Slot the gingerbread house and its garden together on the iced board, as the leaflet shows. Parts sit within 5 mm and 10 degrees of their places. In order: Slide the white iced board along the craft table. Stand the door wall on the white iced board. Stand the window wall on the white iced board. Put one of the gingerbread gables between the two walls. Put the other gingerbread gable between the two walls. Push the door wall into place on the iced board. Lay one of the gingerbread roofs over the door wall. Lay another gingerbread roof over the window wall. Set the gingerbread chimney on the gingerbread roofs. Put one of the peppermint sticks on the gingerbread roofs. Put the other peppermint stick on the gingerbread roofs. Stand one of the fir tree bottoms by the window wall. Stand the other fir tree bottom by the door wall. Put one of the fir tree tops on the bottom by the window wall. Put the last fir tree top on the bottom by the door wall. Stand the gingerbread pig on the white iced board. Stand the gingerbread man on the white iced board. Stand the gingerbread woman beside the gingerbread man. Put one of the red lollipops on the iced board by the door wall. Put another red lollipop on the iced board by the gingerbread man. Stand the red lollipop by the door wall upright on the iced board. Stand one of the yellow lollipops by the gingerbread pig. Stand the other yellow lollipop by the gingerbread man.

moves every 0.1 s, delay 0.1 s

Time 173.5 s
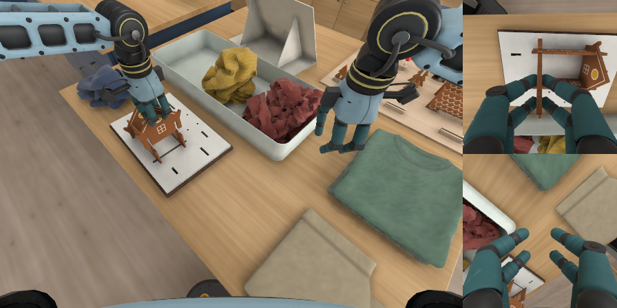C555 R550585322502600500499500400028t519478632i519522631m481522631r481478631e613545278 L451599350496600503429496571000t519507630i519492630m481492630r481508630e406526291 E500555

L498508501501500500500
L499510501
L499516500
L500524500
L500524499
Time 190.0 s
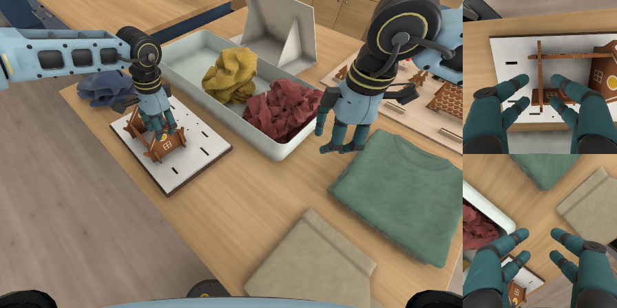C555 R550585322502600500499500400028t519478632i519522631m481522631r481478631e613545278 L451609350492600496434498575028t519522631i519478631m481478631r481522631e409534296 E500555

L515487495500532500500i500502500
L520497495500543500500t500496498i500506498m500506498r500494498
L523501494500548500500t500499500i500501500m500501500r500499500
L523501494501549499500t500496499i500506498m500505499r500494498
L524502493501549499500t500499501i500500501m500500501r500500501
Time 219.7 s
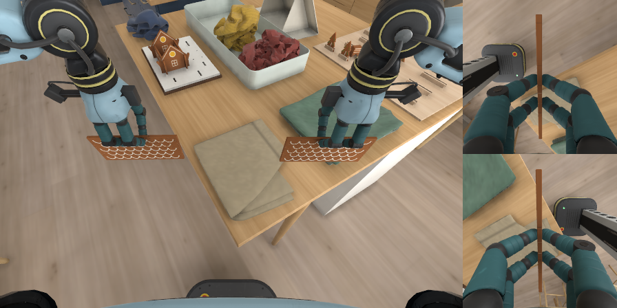C555 R550584321502600499498499400000t519492629i519508629m481508629r481492629e613545278 L450582320501600504499496600000t519508630i519492631m481493630r481508630e388526274 E500555

B518511500
B524514501
B529518501
B534521500
B539523500
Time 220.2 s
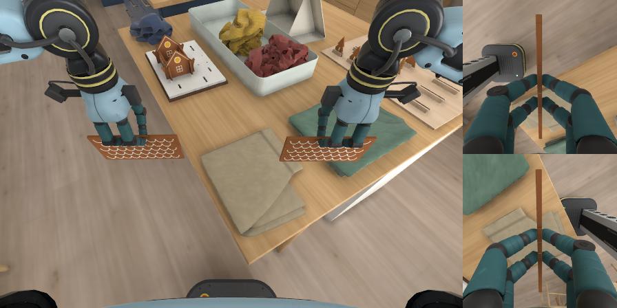C555 R550584321502600499498499400000t519492629i519508629m481508629r481492629e614545277 L450582320501600504499496600000t519508630i519492631m481493630r481508630e389526273 E500555

B543526501
B546528501
B550530501
B553532501
B556534501
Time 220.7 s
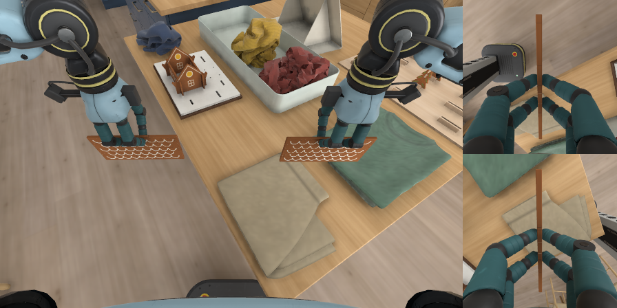C555 R550584321502600499498499400000t519492629i519508629m481508629r481492629e615545276 L450582320501600504499496600000t519508630i519492631m481493630r481508630e390526271 E500555

B558535501
B560536501
B560537501
B560537501
B560537501
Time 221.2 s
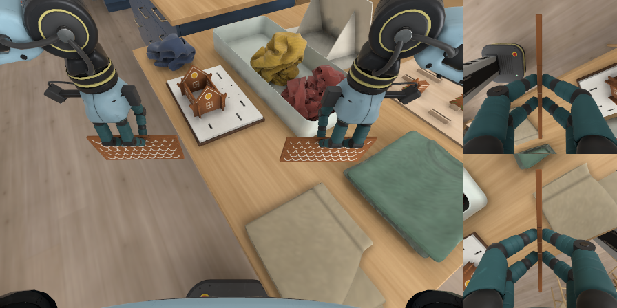C555 R550584321502600499498499400000t519492629i519508629m481508629r481492629e615545275 L450582319501600504499496600000t519508630i519492631m481493630r481508630e390526270 E500555

B560536501
B559535501
B557534501
B554533501
B551531501
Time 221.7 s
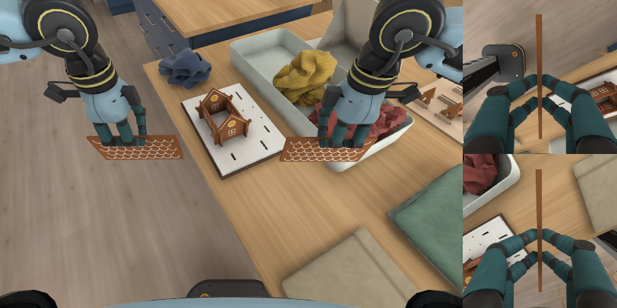C555 R550584321502600499498499400000t519492629i519508629m481508629r481492629e615545275 L450582319501600504499496600000t519508630i519492631m481493630r481508630e390526270 E500555

Lt500483491i500532478m500528480 B548529501
B544527501
B540525500
B536522500
B531518501
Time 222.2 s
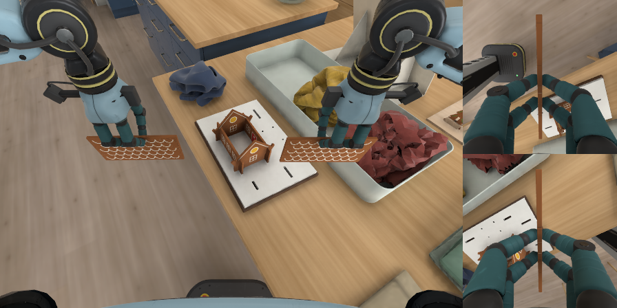C555 R550584321502600499498499400000t519492629i519508629m481508629r481492629e615545276 L450582319501600504499496600000t519508630i519492631m481493630r481508630e389526271 E500555

B525515501
B520512500
B515509500
B509505500
hold
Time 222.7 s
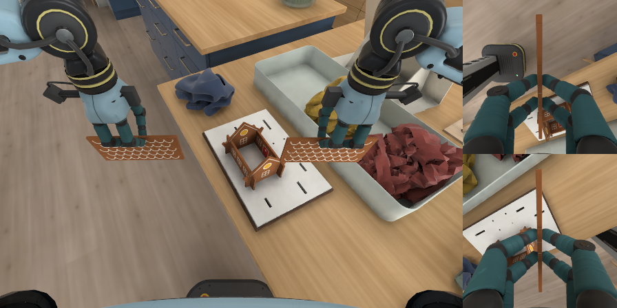C555 R550584320502600499498499400000t519492629i519508629m481508629r481492629e614545277 L450582319501600504499496600000t519508630i519492631m481493630r481508630e388526273 E500555

hold
R505499497 L505499499501502500500
R521499493 L521499505505510497500
R541498489 L541500512509519494500
R557496483 L557500517513527492500
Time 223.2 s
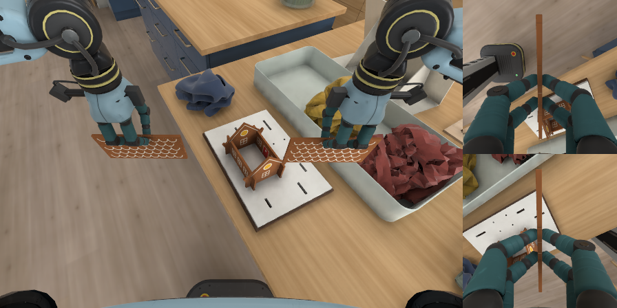C555 R554584320502600499499499400000t519492629i519508629m481508629r481492629e615545277 L454582320503600506504493600000t519508630i519492631m481493630r481508630e389526275 E500555

R566494479 L564499519515530491500
R567493477 L565498519516531491500e529496526
R562493479 L564498519516531490500e528498524
R543495485 L563499520516531490500
R522497492 L563500520515531490500
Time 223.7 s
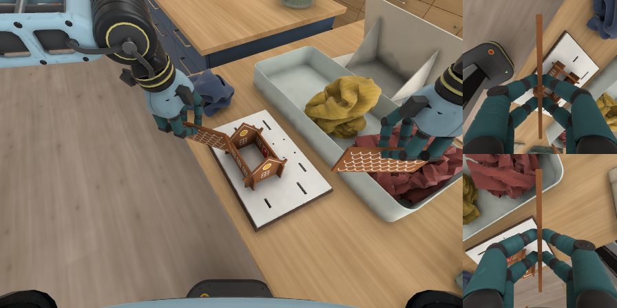C555 R579582312501600500498500400000t519492629i519508629m481508629r481492629e625547254 L480582329521596521543472586000t519508630i519492631m481493630r481508630e399524285 E500555

L564500520515531490500
L565501519516531490500
Rt500515493i500474484m500473483r500527483 L562504518516531489500
L556510516515530490500
L545521513511521492500e526520517
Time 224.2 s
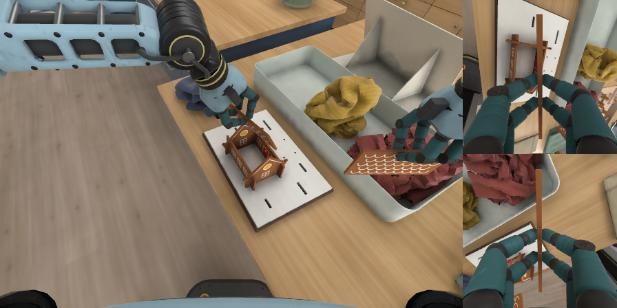C555 R583582311502600499499499400000t519492629i519508629m481508629r481492629e626547248 L507583337543586525570450552000t519508630i519492631m481493630r481509630e413528295 E500555

L534533510507512495500
L523545506
L516550503
L508539500
hold
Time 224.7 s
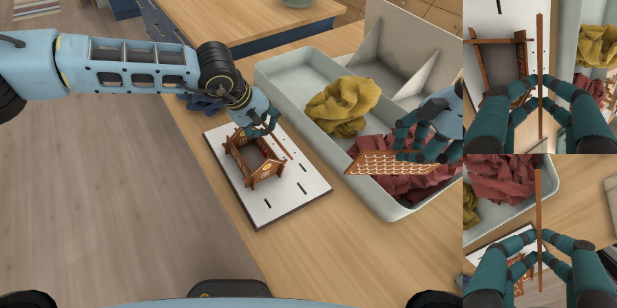C555 R583582311502600499498499400000t519492630i519508629m481508629r481492629e626547248 L520599341551582524574443537000t519508631i519492631m481493630r481509630e423537302 E500555

hold
hold
hold
hold
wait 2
R497499499 L497500500
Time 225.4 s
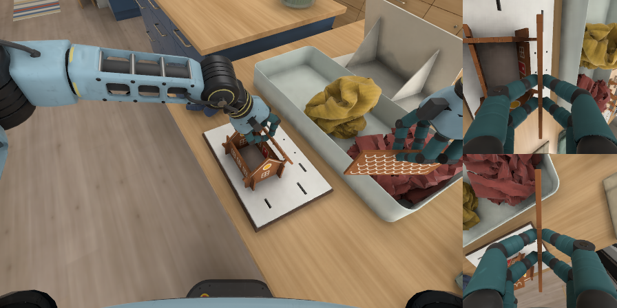C555 R583582311502600499498499400000t519492630i519508629m481508629r481492629e626547248 L520603341552582525573443537000t519508631i519492631m481493630r481509630e424539303 E500555

hold
Lt500483492m500527482
hold
hold
R499499499 L498502499500500499500
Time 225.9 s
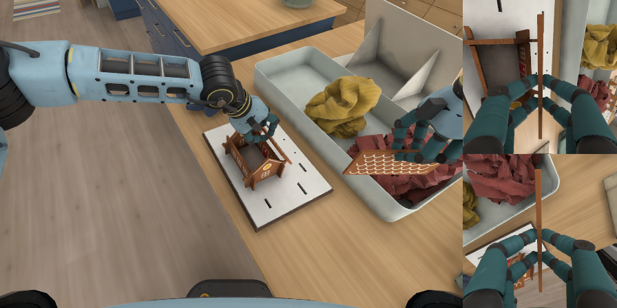C555 R582582311502600499499499400000t519492630i519508629m481508629r481492629e626547249 L520603341552582525573443537000t519508631i519492631m481493630r481509630e424539303 E500555

L497504499
L496506499501499498500
L497507499501499498500
L497507499
L498507499500500499500
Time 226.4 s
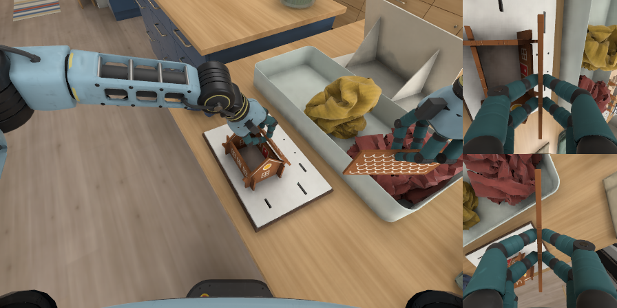C555 R582582311502600499498499400000t519492630i519508629m481508629r481492629e626547249 L519605341553581526572441537000t519508631i519493631m481493630r481509630e423540302 E500555

L498507499
L499507498t500486493i500524485m500521487r500479488
Lt500495498i500509496m500508497r500492497
Lt500501500i500499500m500499500r500501500
Lt500503500i500497500m500497500r500503500
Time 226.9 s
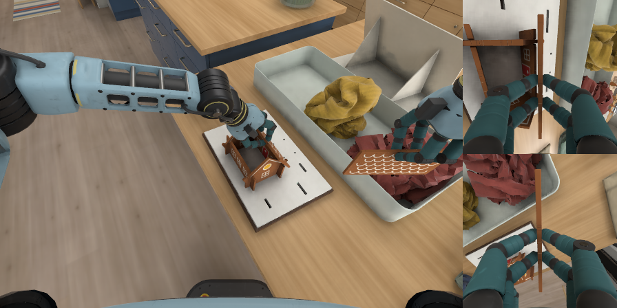C555 R582582311502600499498499400000t519492630i519508629m481508629r481492629e626547249 L519608341554580526572441537001t519509631i519492631m481492630r481509630e422542303 E500555

L498499499t500505500i500495500m500495500r500505500
Lt500509500i500491500m500491500r500509500
Lt500507500r500507501
Lt500504500i500495500r500504501
Lt500505500i500495500m500494501r500505501
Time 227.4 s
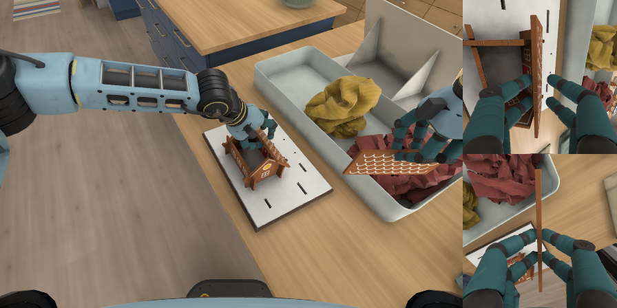C555 R582582311502600499498499400000t519492630i519508629m481508629r481492629e626547249 L519608341554580526572441537019t519518631i519483631m481483631r481517631e422542303 E500555

Lr500504500
L498498498t500505500i500495500m500494500r500506500
L498497498t500505500i500495500m500495500r500505500
L497496497r500504500
L495490496t500502500
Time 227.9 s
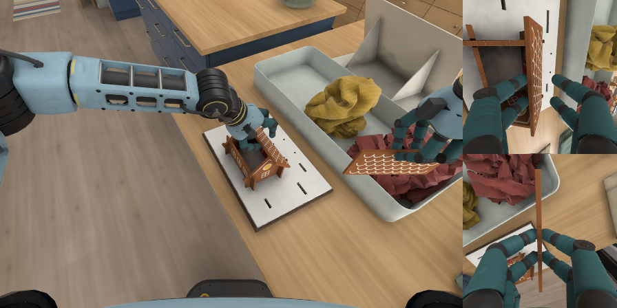C555 R582582311502600499498499400000t519492630i519508629m481508629r481492629e626547249 L518608341554580526572441537032t519524631i519476632m481476631r481524631e422542303 E500555

L492483494
L489475493
R495499500500501500500 L488469493
R477501507497509502500 L489460494e488481492
R456504516494518504500 L492453496e492478492
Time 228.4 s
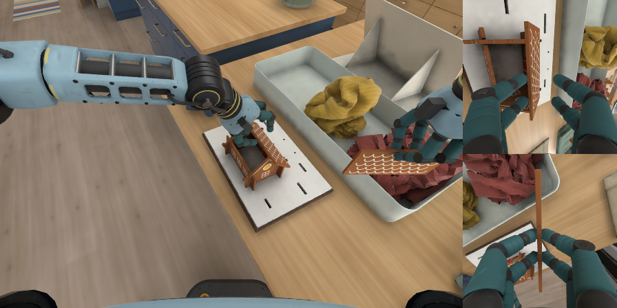C555 R582582311501600499498499400000t519492630i519508629m481508629r481492629e626547249 L515599339554580526571440537034t519525631i519475632m481475631r481525631e418538301 E500555

R441506522492525505500 L490452496498497501500
R435508524491528506500 L485457496496494502500
R434508525490529506500 L471470490493486504500
R434508525490530506500e468499552 L456482484489479506500t500499500i500501500m500501500r500499500
R434506524491530506500 L445493480487473508500
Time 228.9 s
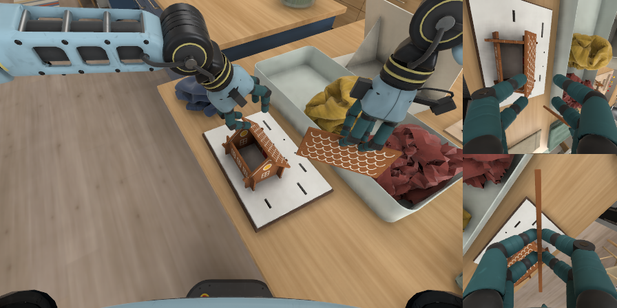C555 R559585321492599487463485408000t519492630i519508629m481508629r481492629e618547270 L508582336549583527569444547034t519525631i519475632m481475631r481525631e413529296 E500555

R434505523491530507500 L439499479485471509500i500503499m500502499r500498499
R434506523491530507500 L438502480485471509500t500499500i500501500m500501500r500499500
R435507523491529507500 L438502480484471510500t500499500i500502500m500502500r500498500e475492478
R437508524491529507500 L439501480484470510500i500501500m500501500r500499500
R439510523491529507500 L439501480484470510500t500499500i500502500m500501500r500499500
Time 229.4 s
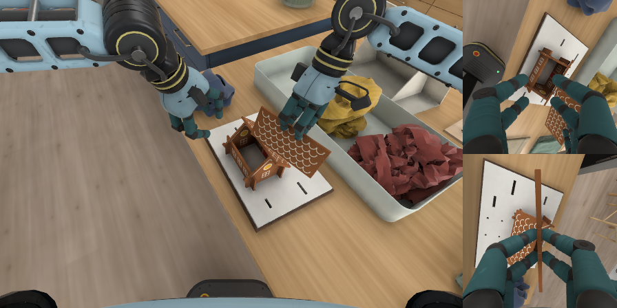C555 R532588331476595480431469435000t519492630i519508629m481508629r481492629e604548288 L483581329528593525547464581031t519524631i519477631m481477631r481523631e401525287 E500555

R447516519493524506500 L440501480484470510500i500500499
R457524514495517504500 L439502480484471510500t500499500i500502500m500501500r500498500
R469532510498510503500 L439502481485470510500i500499500r500499500
R480536507t500516492i500475485 L441502482485472510500i500499500e481505479
R489527504 L458501486489480507500i500499500e488502485
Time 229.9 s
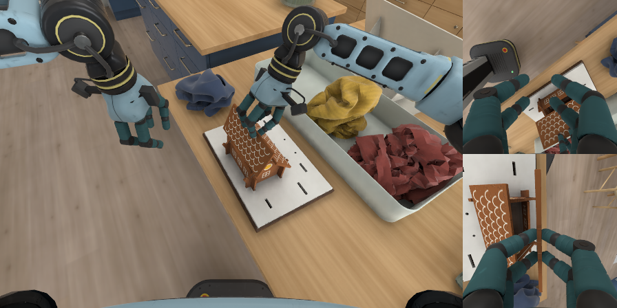C555 R513598337465591479418459460000t519492630i519508629m481508629r481492629e591552297 L458582321508599511511488599029t519523631i519478631m481478631r481522631e391525277 E500555

R496515501 Le495500493
L493500496
hold
hold
L500500499500499501500
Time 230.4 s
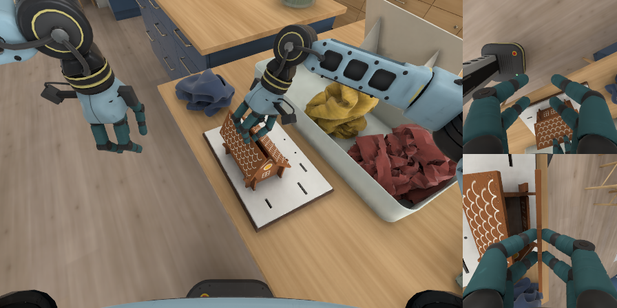C555 R511603338464591480418459460000t519492630i519508629m481508629r481492629e589555298 L450582319502600504498496600029t519523631i519477631m481478631r481522631e387526273 E500555

hold
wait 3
L501499499
R502499499 L502499499
hold
hold
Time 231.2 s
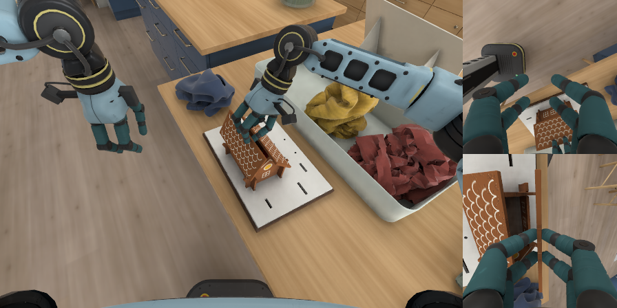C555 R511603338464591480418459460000t519492630i519508629m481508629r481492629e589555298 L450582319501600504498496600029t519523631i519477631m481478631r481522631e388526273 E500555

hold
hold
R501502498
R501505498500500499500
R502507498500501499500
R502508498
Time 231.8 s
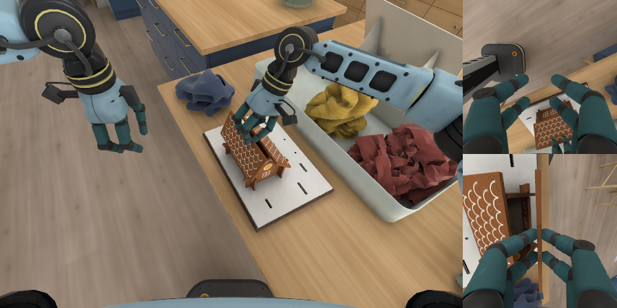C555 R512604338465591480418459460000t519492630i519508629m481508629r481492629e589555298 L450582319501600504498496600029t519523631i519477631m481478631r481522631e388526273 E500555

R502508498500501499500
R502508499
R501507499
R500506499t500512494i500481489m500479488r500521487
R499503498501499498500t500504498i500493497m500493497r500508497
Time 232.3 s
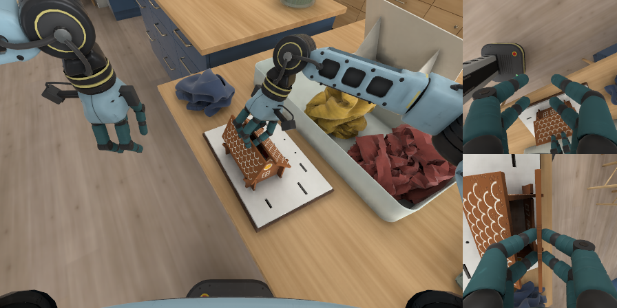C555 R512608338465592480417460461000t519492630i519508629m481508629r481492629e589556298 L450582319501600504498496600029t519523631i519477631m481478631r481522631e388526273 E500555

R499500498503499495500t500499500i500501500m500501500r500499500
R499497498505499492500t500497500i500503500m500503500r500497500
R501497499506500489500t500499500i500500499m500501500r500500499
R502497500506500488500t500498500i500502500m500502500r500499500
R503497500506500489500t500495500i500506500m500506500r500494500
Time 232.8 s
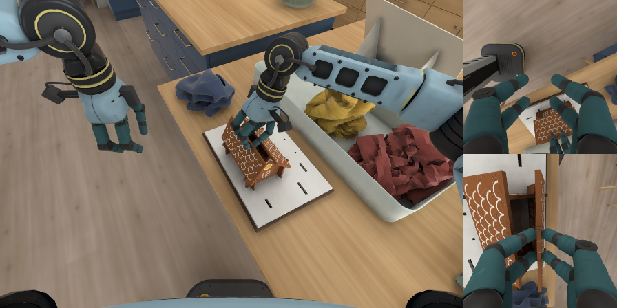C555 R512608338475596485414471459005t519489630i519510629m481511630r481489630e587554299 L450582319501600504498496600029t519523631i519477631m481478631r481522631e388526273 E500555

R503496500505500490500t500489501i500513501m500512501r500486501
R503496500505500491500t500493501i500508501m500507501r500491501
R504495501505500491500t500491501i500510501m500510501r500490501
R503493501505500492500i500506501
R503486501505500490500
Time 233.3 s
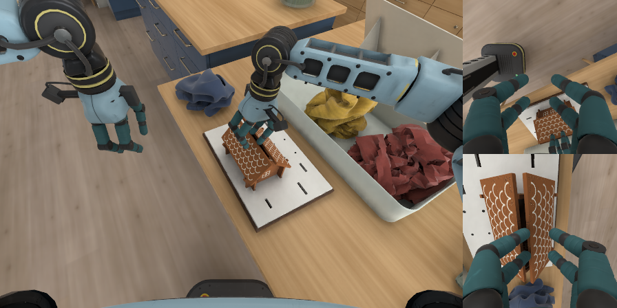C555 R514606339489599492411486457027t519478631i519521630m481521631r481478631e584550300 L450582319501600504498496600029t519523631i519477631m481478631r481522631e388526273 E500555

R501478500505500489500t500498500r500498500
R503467498504500490500
R506461495503497494500r500501500
R520465489502485497500r500501500
R535474482501471499500t500501500i500499500m500499500
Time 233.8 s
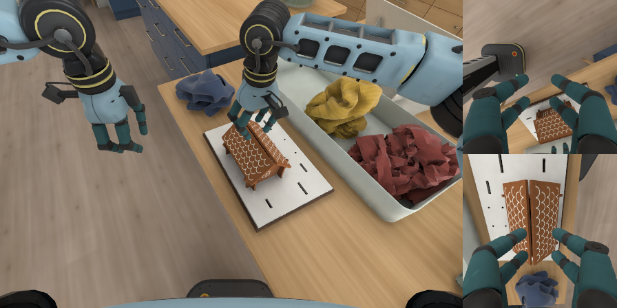C555 R516594339501600498411500455034t519475631i519525631m481525631r481475631e581543301 L450582319502600504498496600029t519523631i519477631m481478631r481522631e388526273 E500555

R548482476500459500500t500504499i500494499m500494499r500506499
R554487472499454500500t500501500i500499500m500499500r500501500
R556490471499453499500t500503499i500495499m500495499r500506499e550500468
R556491470499452499500t500499500i500500501m500500501r500500501e548501464
R557491470499452499500t500500501i500501500r500499500e546503460
